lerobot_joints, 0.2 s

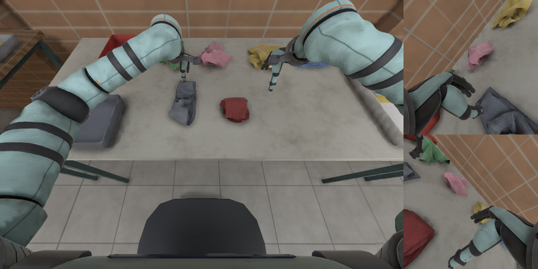R joints 73 68 -43 114 89 -101 89, 569 -220 131, 0 0 -100, 100 0 0, 81, tips 13 -10 103, 18 89 104, 3 90 105. L joints 82 36 -51 85 74 -96 81, 651 64 78, -1 0 -100, -99 12 1, 31, tips 12 -18 104, 17 -61 105, 3 -61 105. Torso joints 155. Base. Head 0 49. Camera 195 -1 445, 45 0 -89, 0 -100 0
{"right_j1.pos": 72.8, "right_j2.pos": 68.3, "right_j3.pos": -42.7, "right_j4.pos": 114.3, "right_j5.pos": 89.4, "right_j6.pos": -100.8, "right_j7.pos": 89.4, "right_grip.pos": 100, "right_thumb_x.pos": 13.3, "right_thumb_y.pos": -10.2, "right_thumb_z.pos": 103.3, "right_index_x.pos": 18.0, "right_index_y.pos": 89.0, "right_index_z.pos": 104.3, "right_middle_x.pos": 2.9, "right_middle_y.pos": 89.7, "right_middle_z.pos": 105.2, "left_j1.pos": 81.7, "left_j2.pos": 36.4, "left_j3.pos": -50.6, "left_j4.pos": 85.4, "left_j5.pos": 73.6, "left_j6.pos": -96.4, "left_j7.pos": 80.8, "left_grip.pos": 38, "left_thumb_x.pos": 12.4, "left_thumb_y.pos": -17.9, "left_thumb_z.pos": 104.4, "left_index_x.pos": 17.5, "left_index_y.pos": -61.1, "left_index_z.pos": 105.3, "left_middle_x.pos": 3.4, "left_middle_y.pos": -61.0, "left_middle_z.pos": 105.3, "t1.pos": 154.6, "forward.pos": 0.0, "left.pos": 0.0, "turn_left.pos": 0.0, "pan.pos": 0.0, "tilt.pos": 48.7}

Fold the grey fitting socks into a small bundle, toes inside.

{"right_j1.pos": 72.8, "right_j2.pos": 68.3, "right_j3.pos": -42.7, "right_j4.pos": 114.4, "right_j5.pos": 89.5, "right_j6.pos": -100.9, "right_j7.pos": 89.5, "right_grip.pos": 100, "right_thumb_x.pos": 13.3, "right_thumb_y.pos": -10.7, "right_thumb_z.pos": 103.7, "right_index_x.pos": 17.9, "right_index_y.pos": 89.2, "right_index_z.pos": 104.4, "right_middle_x.pos": 3.0, "right_middle_y.pos": 90.0, "right_middle_z.pos": 105.2, "left_j1.pos": 83.0, "left_j2.pos": 34.3, "left_j3.pos": -50.6, "left_j4.pos": 79.5, "left_j5.pos": 71.5, "left_j6.pos": -94.4, "left_j7.pos": 79.1, "left_grip.pos": 38, "left_thumb_x.pos": 12.5, "left_thumb_y.pos": -18.0, "left_thumb_z.pos": 104.6, "left_index_x.pos": 17.4, "left_index_y.pos": -60.6, "left_index_z.pos": 105.3, "left_middle_x.pos": 3.3, "left_middle_y.pos": -60.2, "left_middle_z.pos": 105.1, "t1.pos": 154.6, "forward.pos": 0.0, "left.pos": 0.2, "turn_left.pos": 0.0, "pan.pos": 0.0, "tilt.pos": 48.7}
